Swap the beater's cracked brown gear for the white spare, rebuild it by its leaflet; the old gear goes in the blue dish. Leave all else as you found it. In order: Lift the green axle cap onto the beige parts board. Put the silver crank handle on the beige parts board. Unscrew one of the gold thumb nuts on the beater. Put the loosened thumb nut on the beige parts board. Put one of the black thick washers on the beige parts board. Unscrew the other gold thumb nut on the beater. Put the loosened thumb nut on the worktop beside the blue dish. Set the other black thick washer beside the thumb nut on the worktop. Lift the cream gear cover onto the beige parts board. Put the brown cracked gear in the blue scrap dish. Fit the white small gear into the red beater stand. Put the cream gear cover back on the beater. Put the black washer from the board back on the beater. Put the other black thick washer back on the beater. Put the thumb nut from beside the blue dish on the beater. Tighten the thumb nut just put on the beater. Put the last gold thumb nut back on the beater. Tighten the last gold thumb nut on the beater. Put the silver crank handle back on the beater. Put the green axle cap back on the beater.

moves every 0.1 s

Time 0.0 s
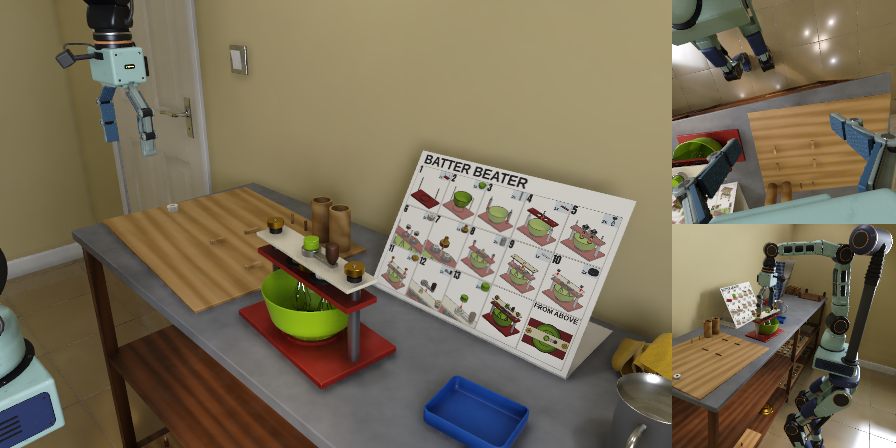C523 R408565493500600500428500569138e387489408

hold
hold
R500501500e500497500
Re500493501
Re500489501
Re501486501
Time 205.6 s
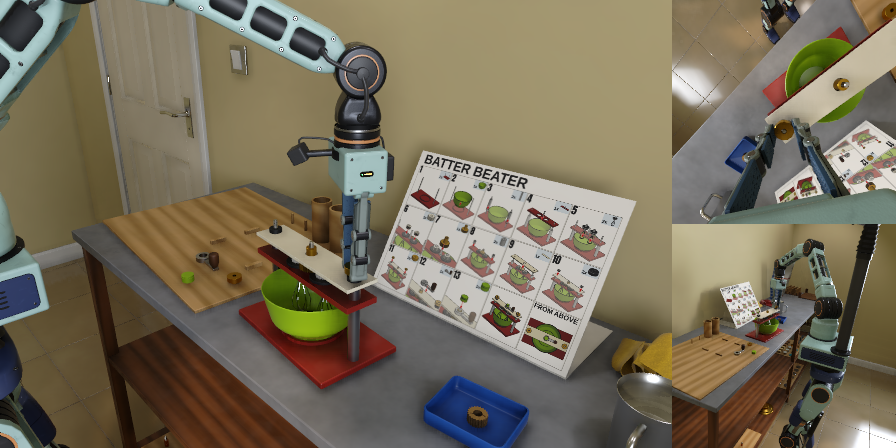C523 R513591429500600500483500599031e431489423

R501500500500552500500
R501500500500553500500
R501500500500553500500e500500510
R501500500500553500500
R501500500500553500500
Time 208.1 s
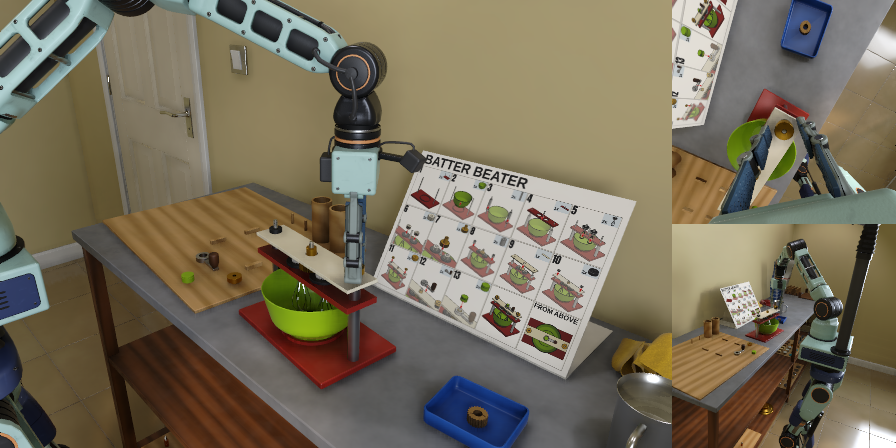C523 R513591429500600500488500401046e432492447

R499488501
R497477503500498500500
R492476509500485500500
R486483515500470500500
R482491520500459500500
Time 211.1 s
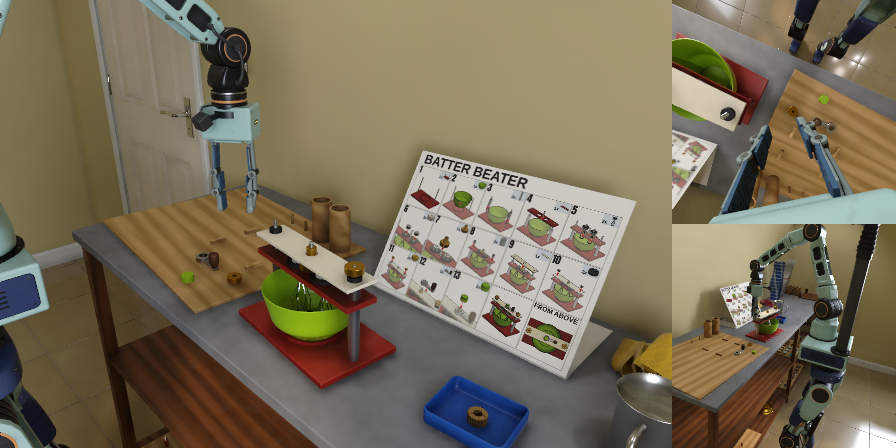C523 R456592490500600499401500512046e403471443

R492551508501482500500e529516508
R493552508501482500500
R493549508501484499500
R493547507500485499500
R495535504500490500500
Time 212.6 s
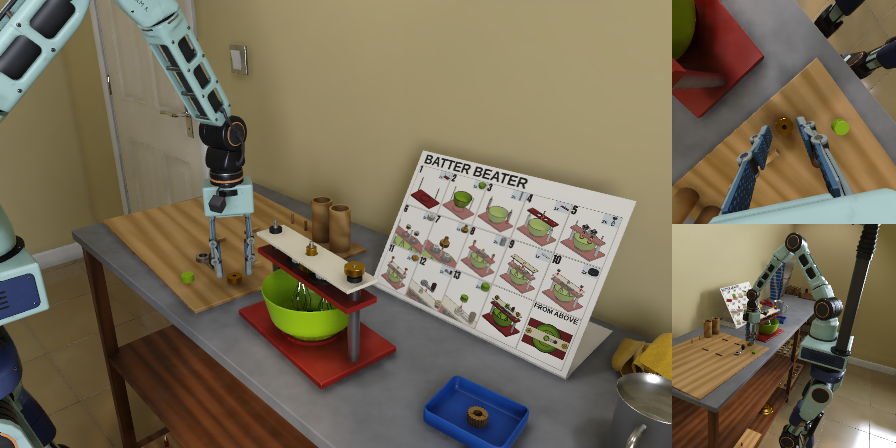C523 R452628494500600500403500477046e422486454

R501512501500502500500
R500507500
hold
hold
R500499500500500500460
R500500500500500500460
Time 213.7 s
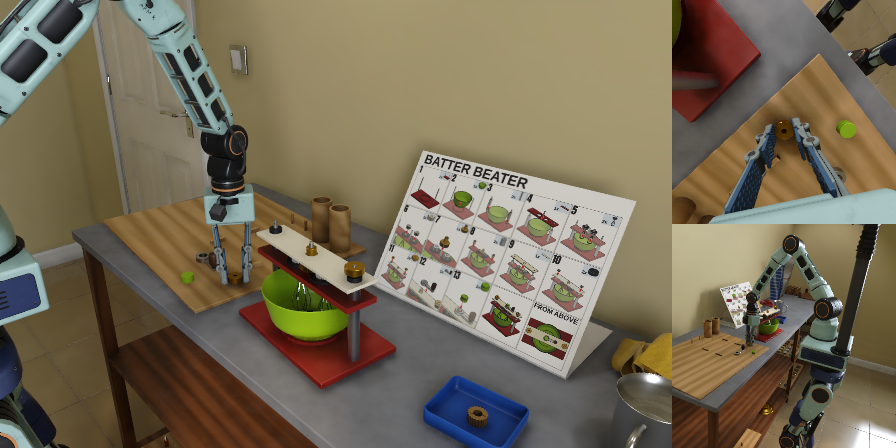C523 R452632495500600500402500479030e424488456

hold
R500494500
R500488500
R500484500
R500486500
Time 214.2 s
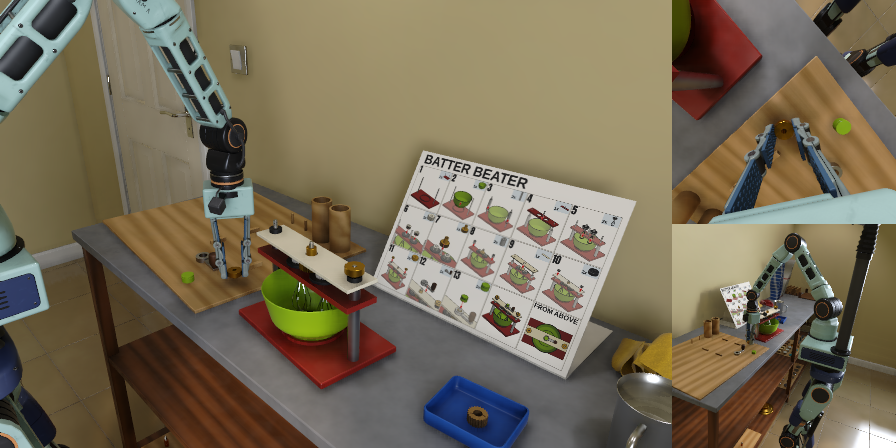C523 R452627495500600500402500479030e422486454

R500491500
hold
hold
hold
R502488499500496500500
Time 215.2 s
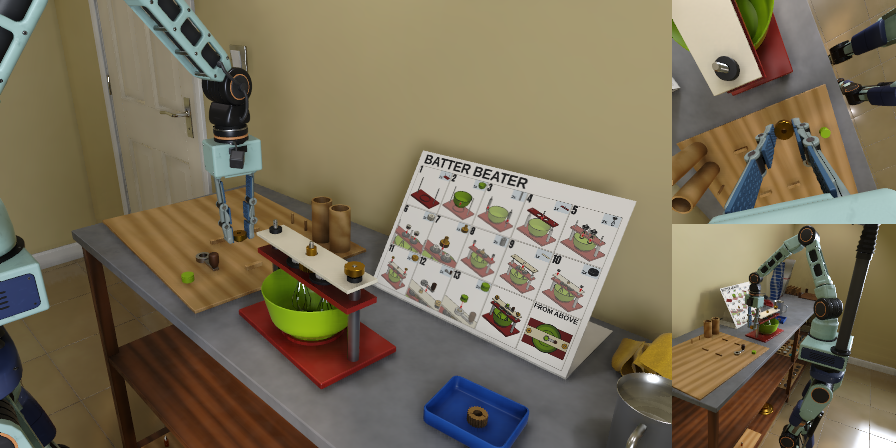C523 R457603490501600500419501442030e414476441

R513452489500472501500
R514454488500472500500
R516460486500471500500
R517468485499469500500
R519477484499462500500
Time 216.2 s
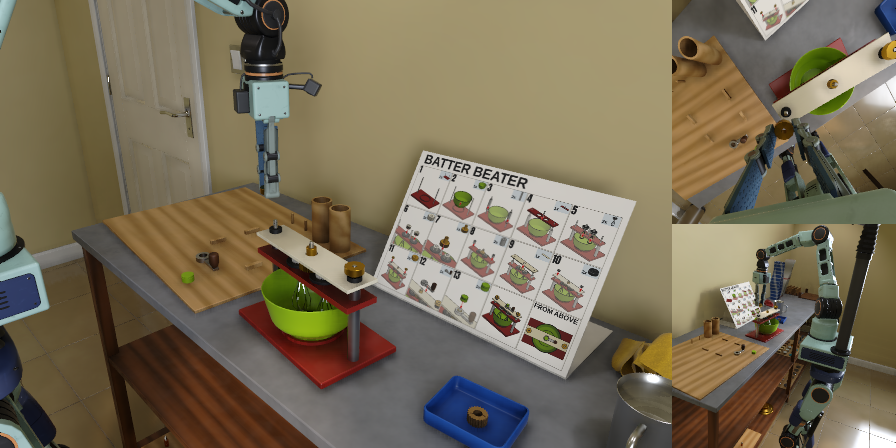C523 R475576475500600500537500407030e412474423

R507497494500483499500
R503499497500494499500
R500500500
hold
R500502500
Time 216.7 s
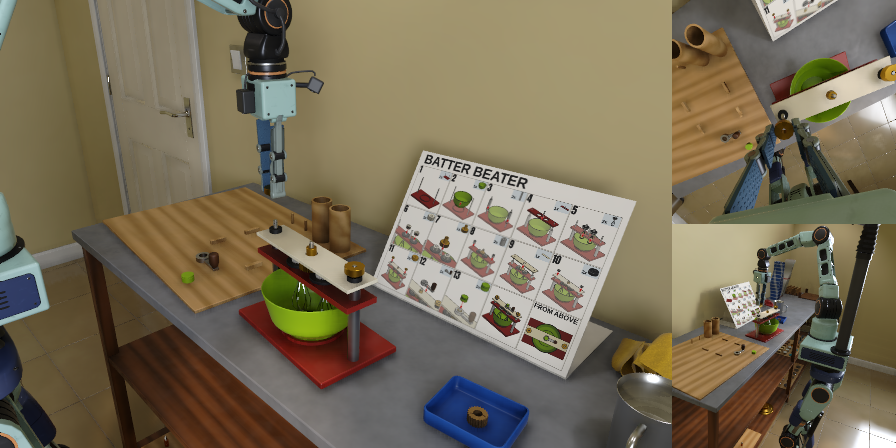C523 R477575473500600500551500414030e413475421

R500511502
R501522503
R502525503
R501523501
R499517500
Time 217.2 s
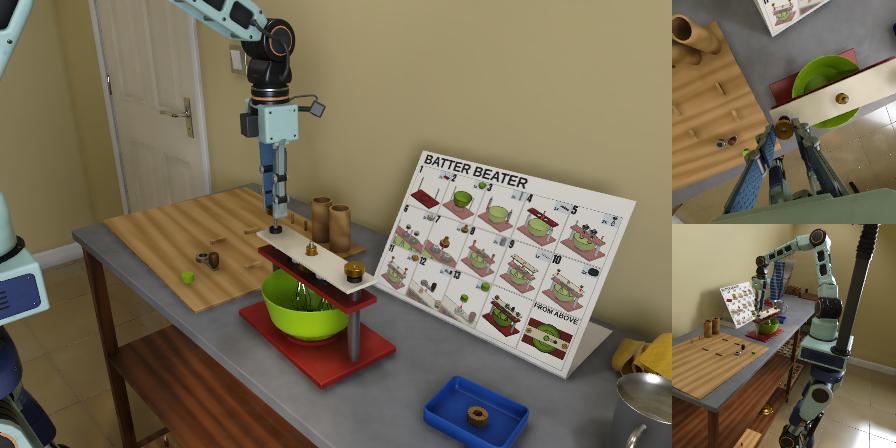C523 R477585474500600500551500414030e418478422

R500511499
R500510499
R500510500
R500506501
R500502500
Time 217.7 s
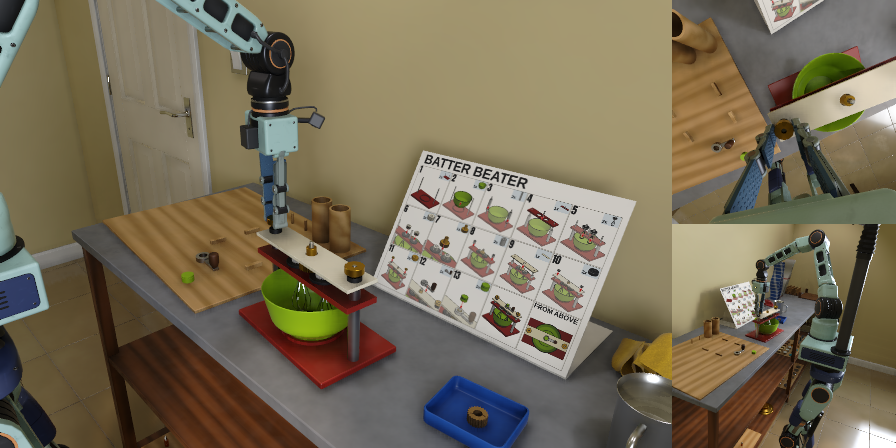C523 R477590474500600500551500414030e420479422

hold
hold
R500502500500523500500
R500502500500546500500
R500502500500555500500e495496512
R500502500500557501500
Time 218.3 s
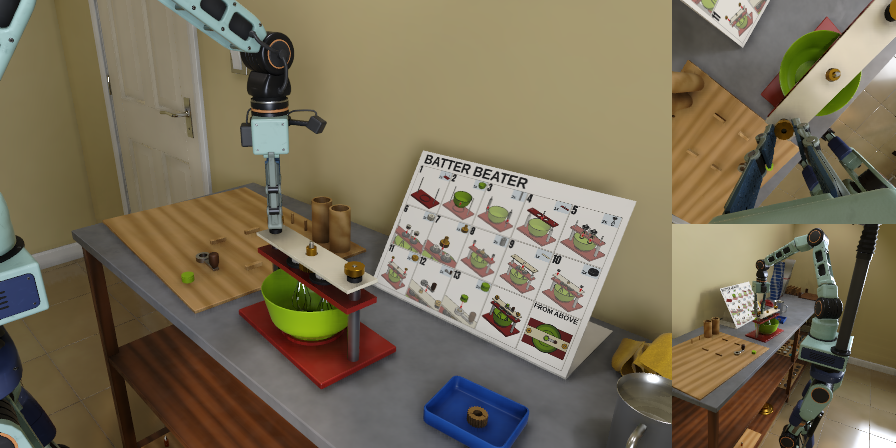C523 R477590474500600500499500400030e418478426

R500502500500556501500
R500502500499557500500
R500502500499557500500
R500502500500556501500
R500502500500557501500
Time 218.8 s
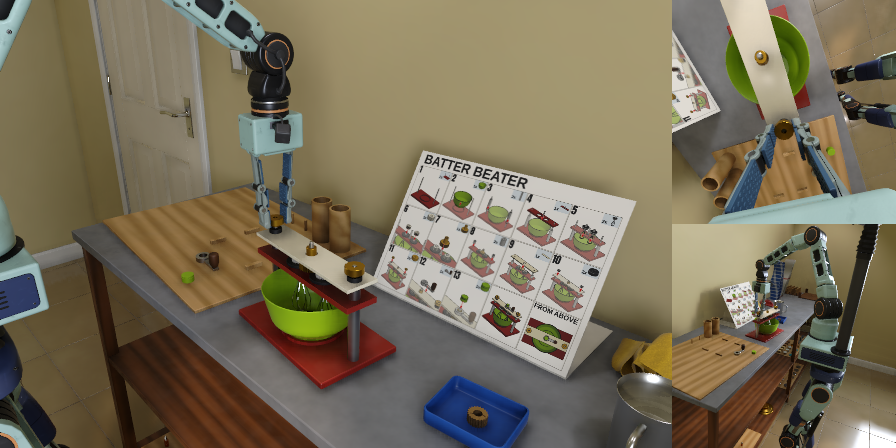C523 R477590474500600500413500450030e414475433

R500502501499556501500
R500502501499556501500
R500502501499557501500
R500502500500556500500
R500502500500556500500
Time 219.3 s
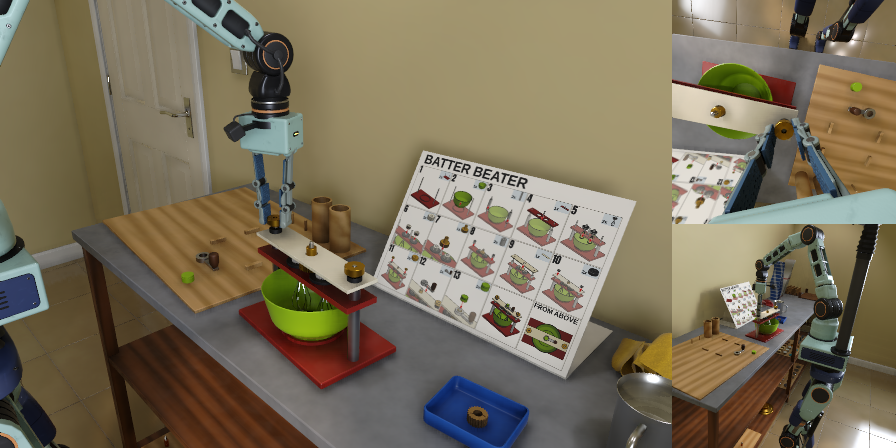C523 R477590474500600500413500550030e411474439

R500502501500556501500
R500502501500556501500
R500502501500556500500
R500502500500556500500
R500501500500557501500
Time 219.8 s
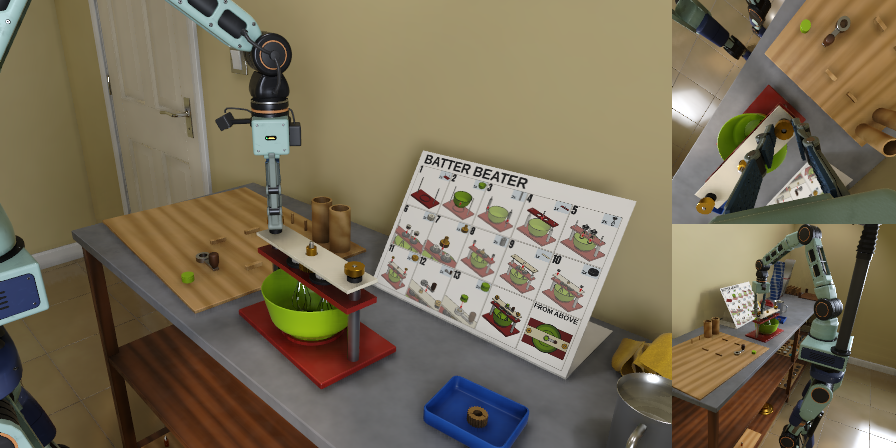C523 R477590474500600500499500600030e409474445

R500501501500557501500e498501508
R500501501500556500500
R500501501500556500500
R500501500499555500500
R500501500499556500500
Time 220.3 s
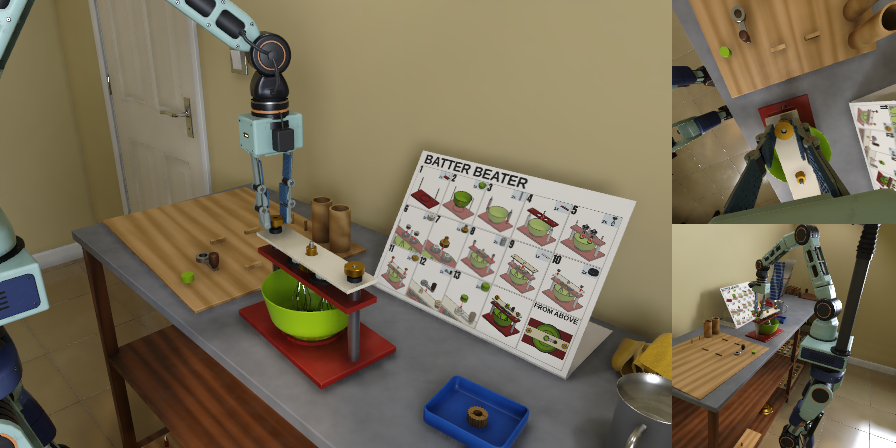C523 R477590474500600500586499551030e406474450

R500501500500556501500
R500501500500556501500
R500501500499556501500
R500501500499555500500
R500501500500555500500
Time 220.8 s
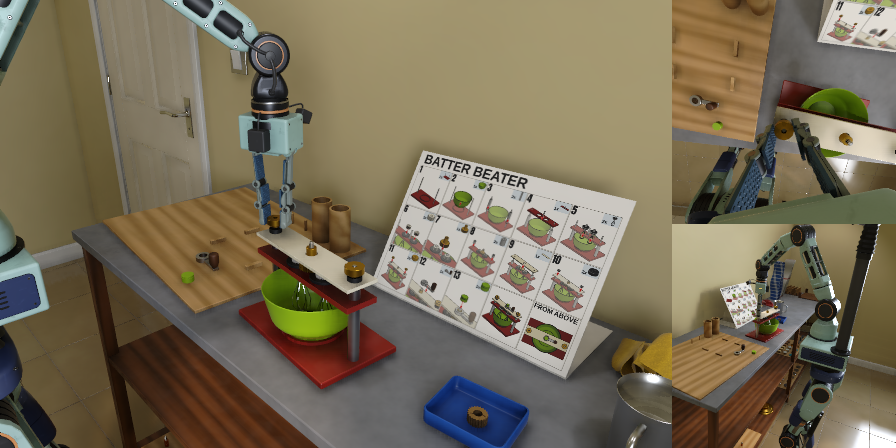C523 R477590474500600500587500451030e404475456

R500501500500553500500
R500501500499542500500e499502508
R500501500500528501515
R500501500500514501513
hold
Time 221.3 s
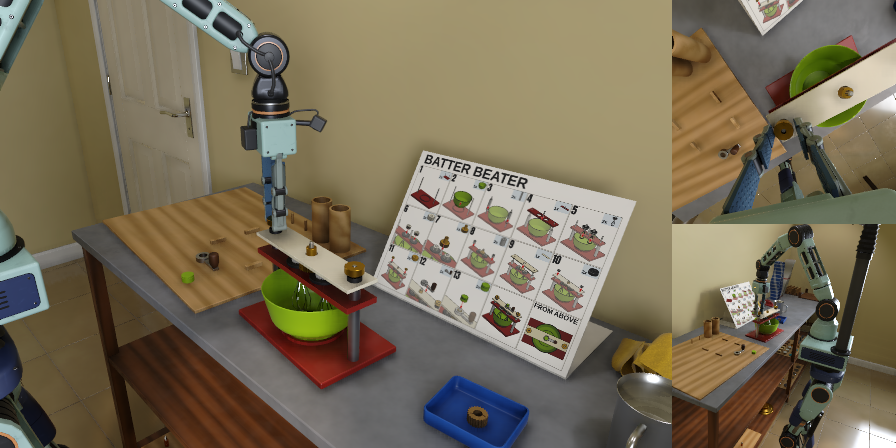C523 R477591474500600501540501408037e403476460

hold
hold
hold
R501500501500477500500
R501500501500454499500
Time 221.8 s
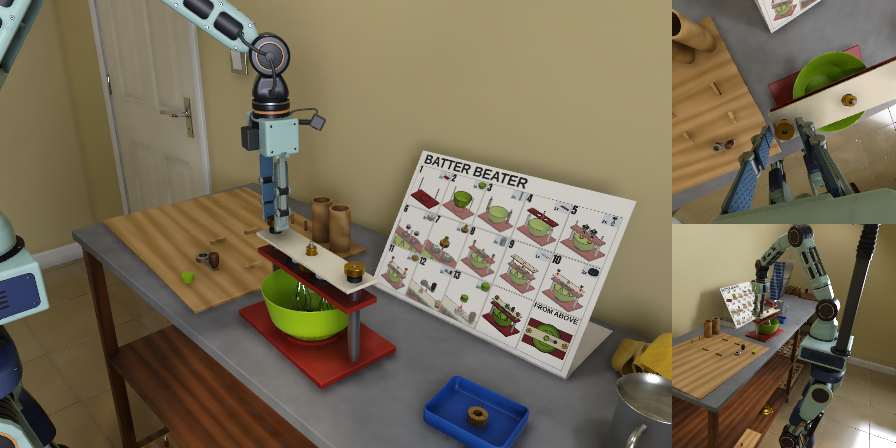C523 R477591475500600500558500419043e404476459

R501500500501445499500
R499500500500444500500
R500499500500444500500
R500500500500444500500
R500500499501445500500
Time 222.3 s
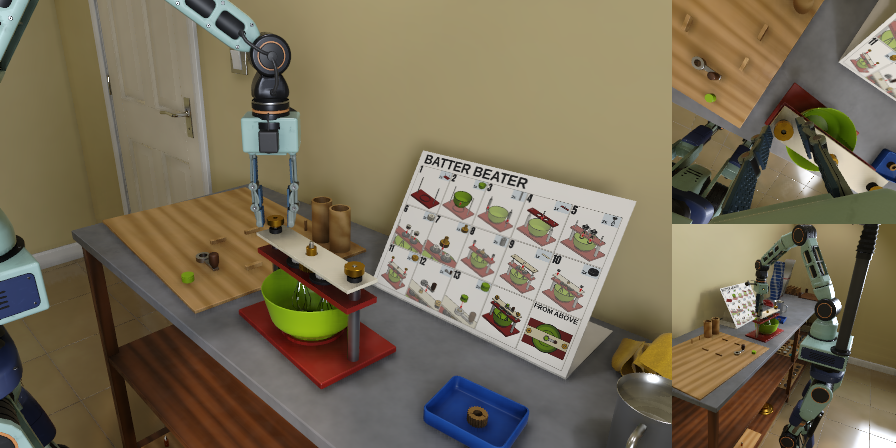C523 R477591474500600500600500510043e406475453

R500500500501446500500
R500500500500444500500
R500500500500445500500
R500499500500445500500
R500499500500445500500
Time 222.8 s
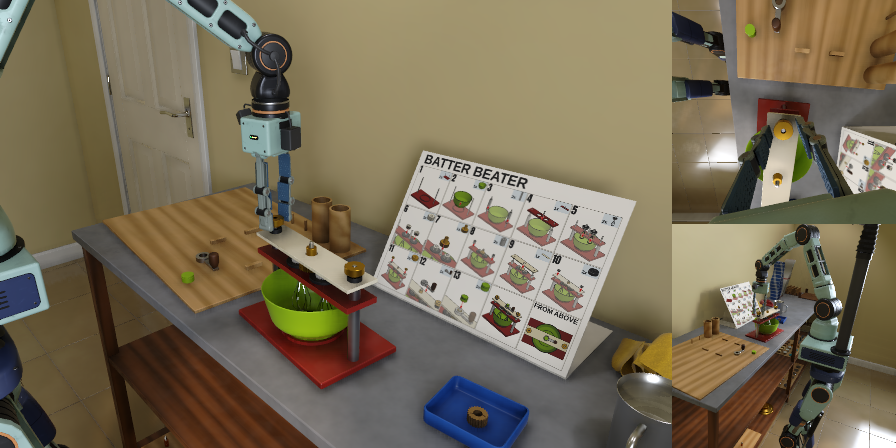C523 R477590474500600500542500591043e408474448

R500500500501445500500
R500501500501445500500
R500500500500444500500
R500500500500444500500
R500500500500444500500e506502487
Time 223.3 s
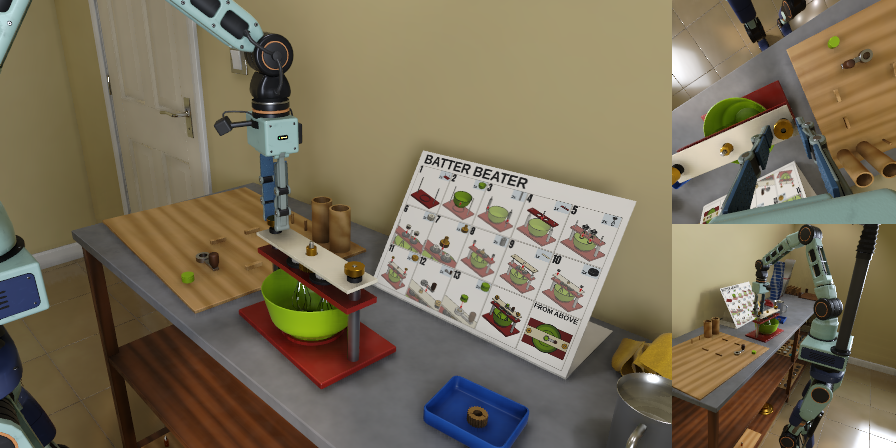C523 R477591474500600500443500582043e410474442

R500500500500445500500
R500500500500445500500
R500500501501445500500
R500500500501444500500
R500500499500445500500
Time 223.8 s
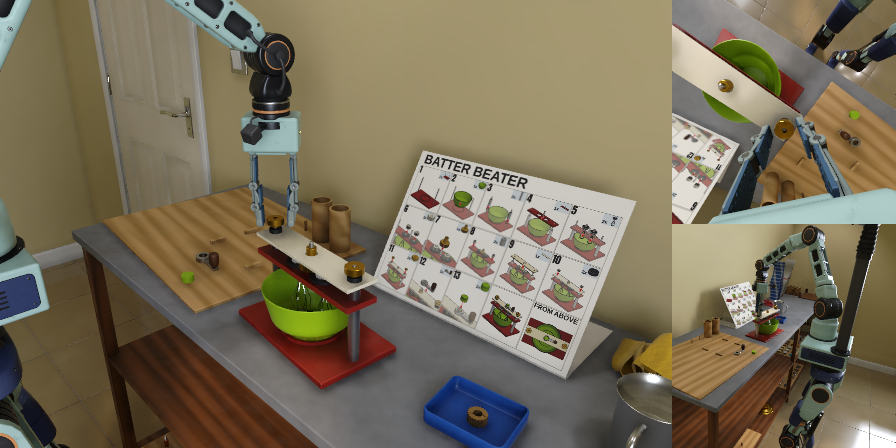C523 R478591474500600500400500492043e413475436

R500500500500445500500
R500500501500444500500
R500500500500445500500
R500500500501445500500
R500500500501444500500
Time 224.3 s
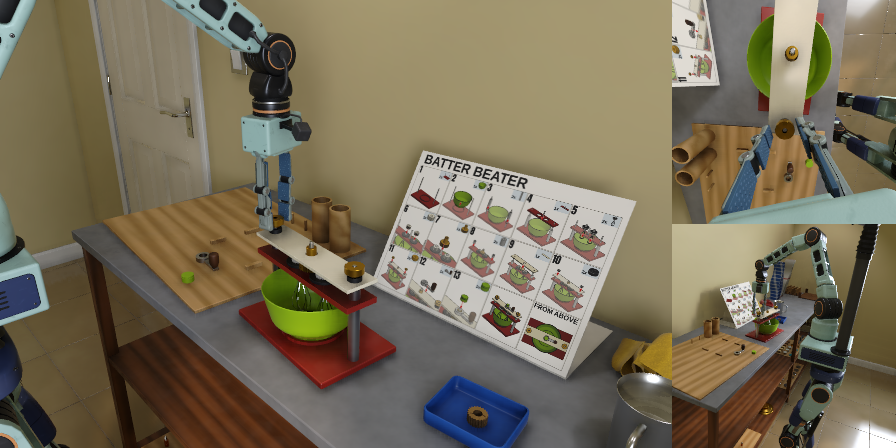C523 R477591475500600500457500410043e416477430

R500500500500445499500e507505484
R500500500500445499500
R500500499501447500500
R500500500501458500500
R500500500500472500460
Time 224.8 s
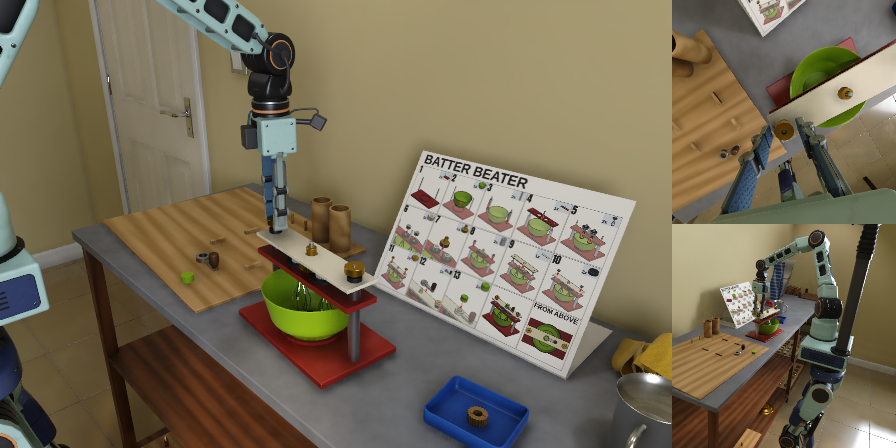C523 R477591474500600500544500410043e420479422

R500500500500486500460
R500500500500496500460
R500500500500500500465
hold
hold
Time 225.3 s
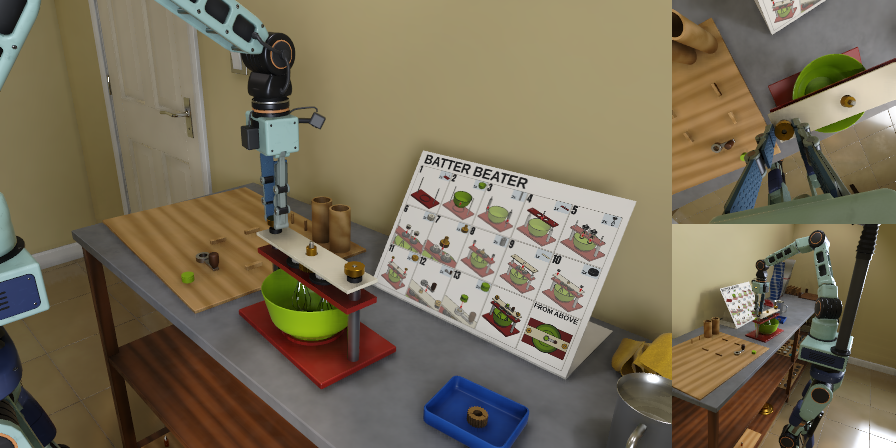C523 R478590474500600500551500414030e420480421

hold
hold
R499501500500523500500
R499501500500546501500
R499501500500555501500
R499501501499556501500
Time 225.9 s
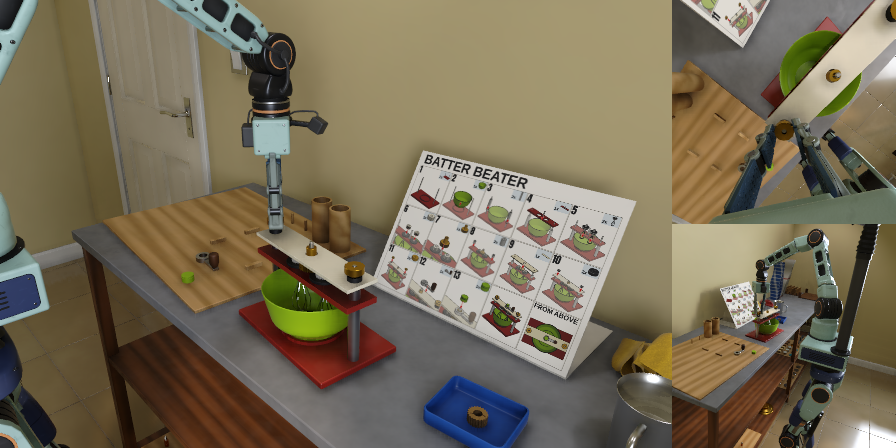C523 R478590474500600500499500400030e418478426

R499501501499556500500
R499501501500556500500
R499501502500555500500
R500501502500556501500
R500501502500555501500
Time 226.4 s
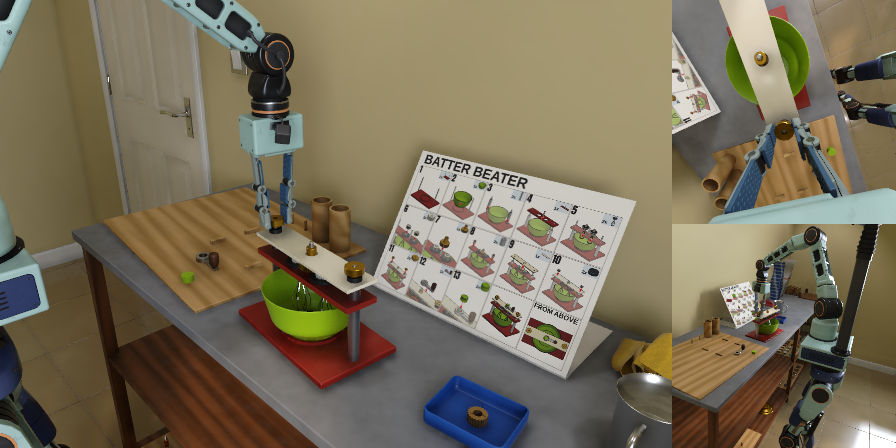C523 R477590474500600500413500451030e414476433

R500501502499556501500
R500501502499555501500
R501501503500555501500
R501501503500556500500
R501501503500556500500
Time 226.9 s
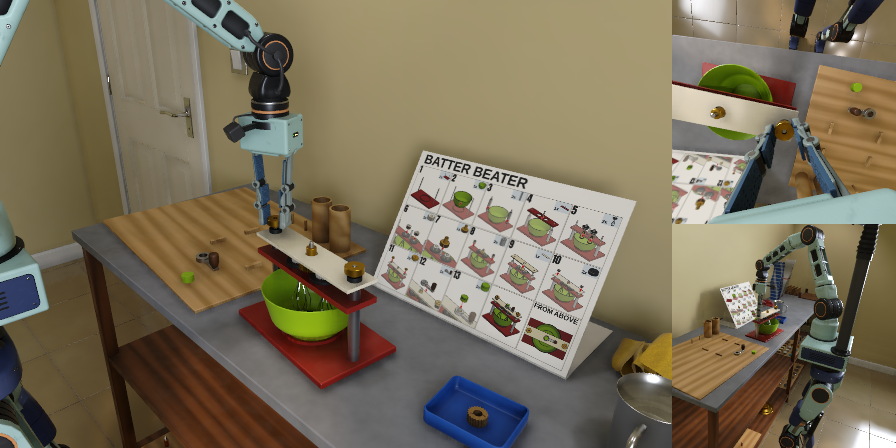C523 R477590474500600500414500550030e411475440

R502501502500556500500
R502501502500555500500
R502501502500555500500e498500507
R502501502500555500500
R502501501500556500500
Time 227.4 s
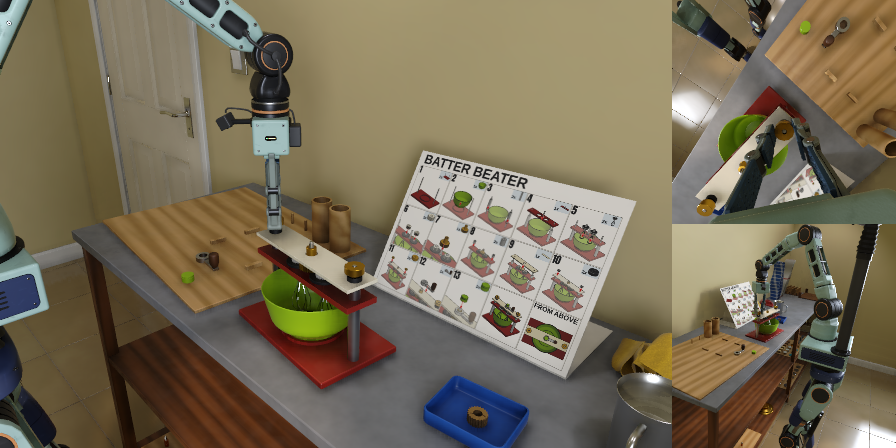C523 R477591474499600500500500600030e409474444

R502501501500556499500
R502501501499555499500
R502501500499555500500
R502501500500555500500
R502501500499556500500
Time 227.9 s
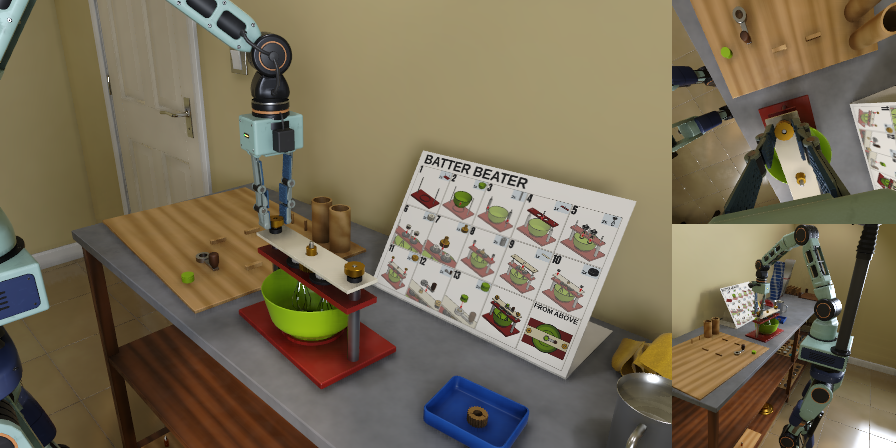C523 R477591475500600500580500560030e407474450

R502501500499556500500
R501500500499555500500
R501500500499555500500
R501500500499556500500
R501500500499556500500
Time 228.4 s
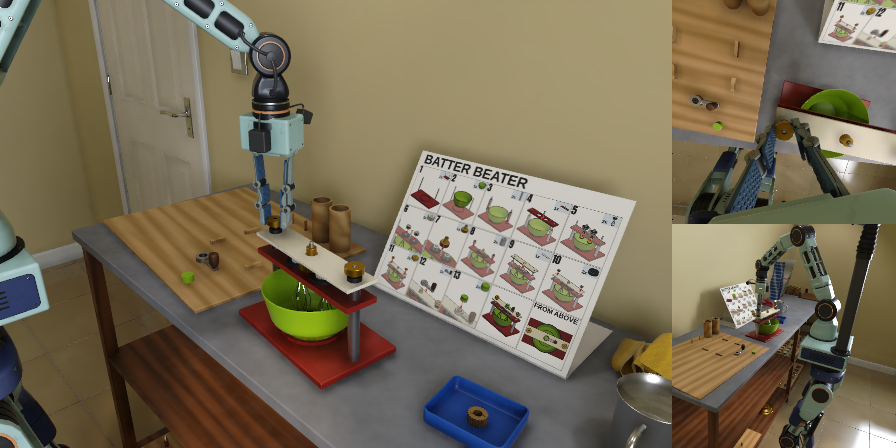C523 R477591475500600500587500451030e404475457

R501500500499553500500
R500500500499541500500e498501506
R500500500500527500514
R500500500500514500513
hold
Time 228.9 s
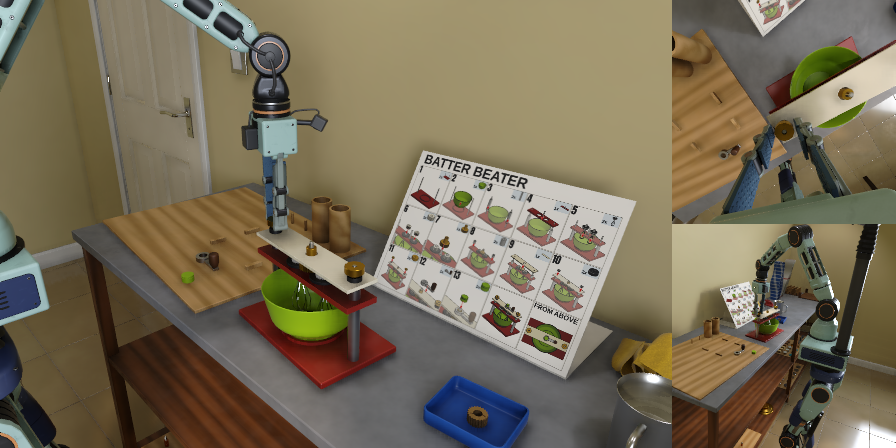C523 R478590474500600501540500408037e403476460

hold
hold
hold
R500500500500477500500
R500500500500454500500
R500500500500445500500
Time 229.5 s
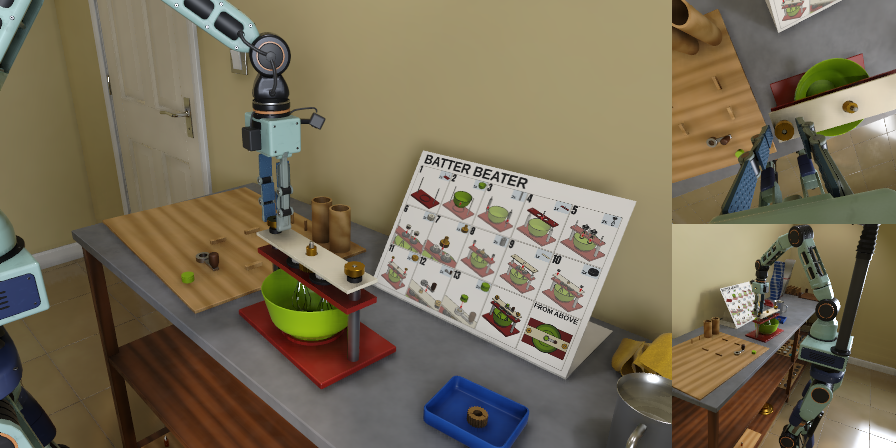C523 R478591474500600500566500425043e404476458

R500500500501444500500
R500500500501445500500
R500500499500445500500
R500500500500444500500
R500500501501444500500
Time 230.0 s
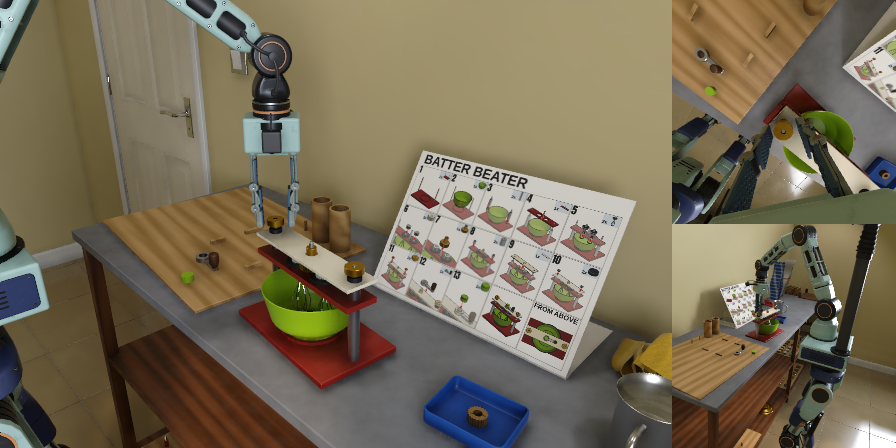C523 R478591474500600500598500520043e406475452

R500500500501444500500
R500500500501445500500
R500500500500445500500
R500500500500445500500
R500500500501445500500
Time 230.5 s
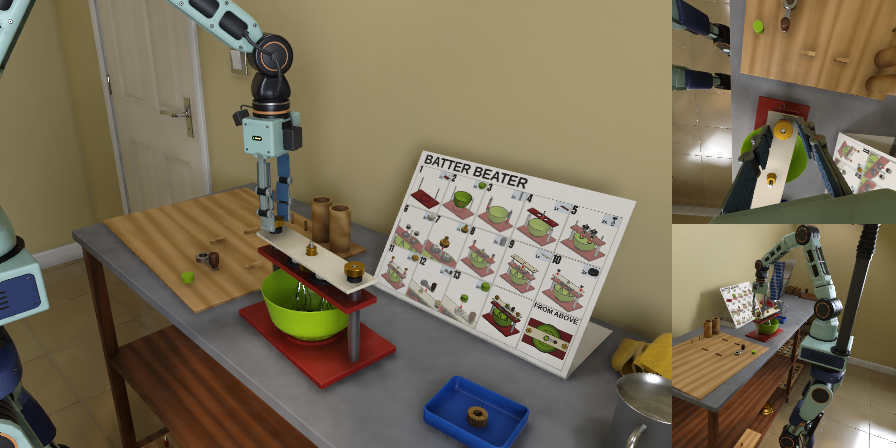C523 R478591474500600500533500594043e409474447

R500500500501444500500
R500500500500445500500
R500500500500444500500
R500500500501445500500
R500500500501446500500
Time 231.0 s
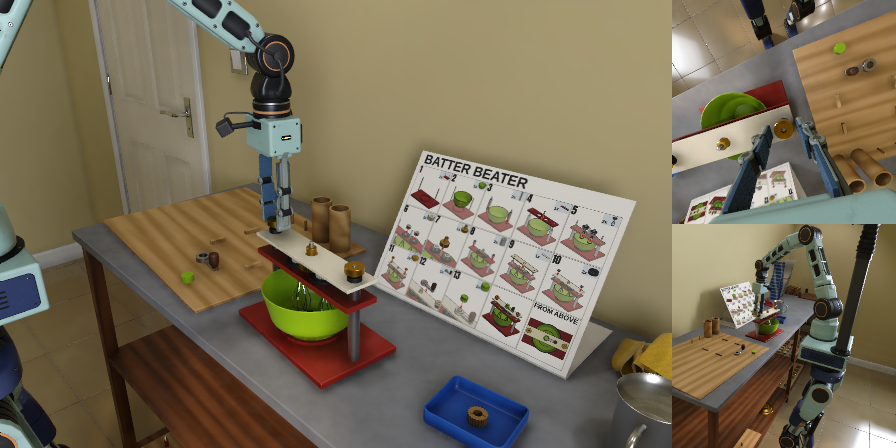C523 R478591475500600500435500576043e411475441

R500500500500445500500e506501487
R500500500500444500500
R500500500500444500500
R500500500501444500500
R500500500501444500500
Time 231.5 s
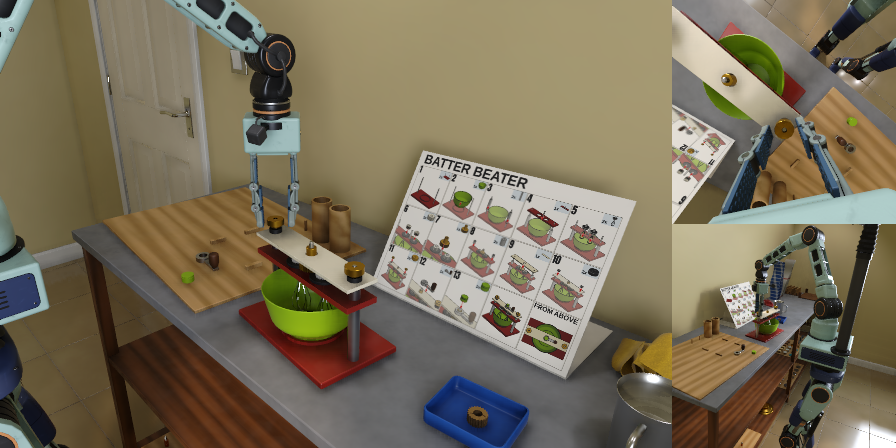C523 R478591475500600500402500482043e414475435

R500500500500444499500
R500500500500445499500
R500500500500444500500
R500501499500445500500
R500500500501445500500
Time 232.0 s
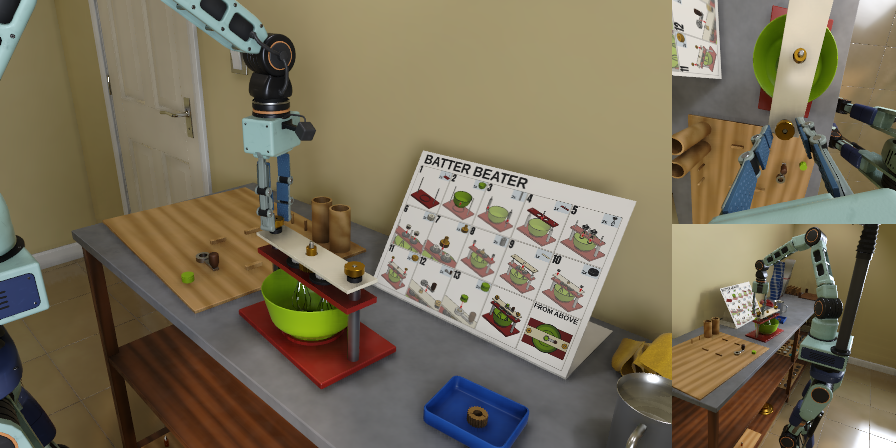C523 R478591474500600500467500406043e417477429

R500500500501445500500e508507483
R500500500500448500500
R500500500500459500500
R500500501500472500500
R500500500500486500500
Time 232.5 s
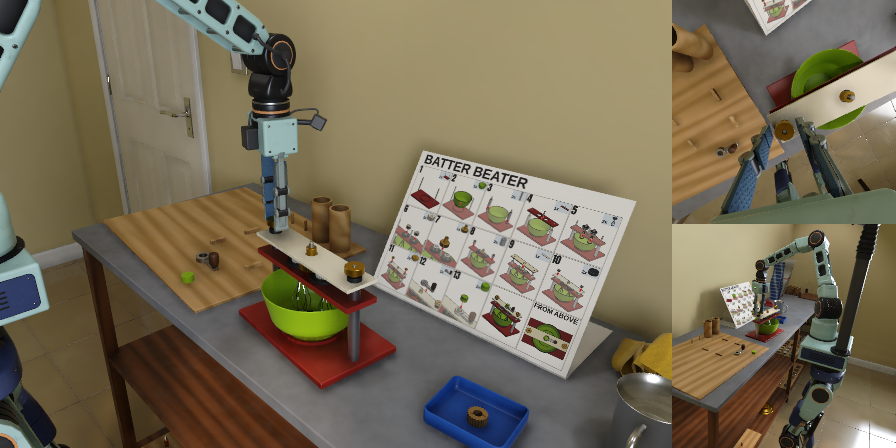C523 R478591475500600500547500412043e421480422

R500500500500496500500
hold
R500500500500500500460
R500500500500500500460
R500500500500500500460
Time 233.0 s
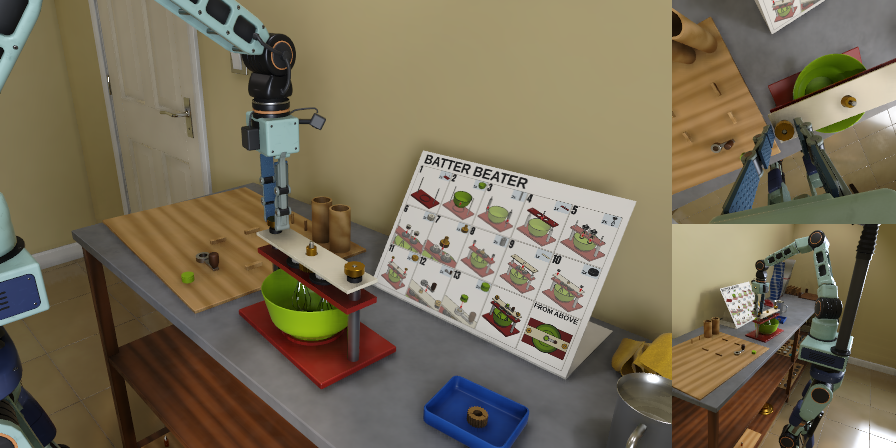C523 R478591475500600500551500414032e421480422

R500500500500500500468
hold
hold
hold
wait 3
R500500500500524500500
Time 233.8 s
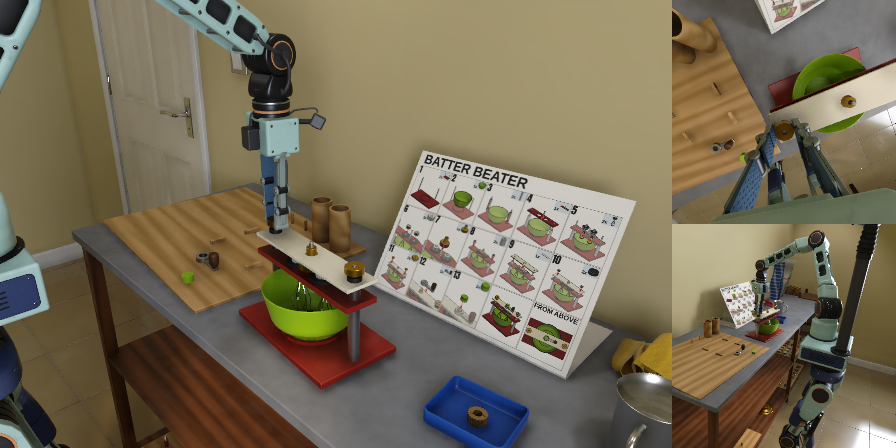C523 R478591475500600500551500414030e421480422

R500500500500547500500
R500500500500555500500
R499500501500554500500
R499500501500555500500
R499501501500556501500
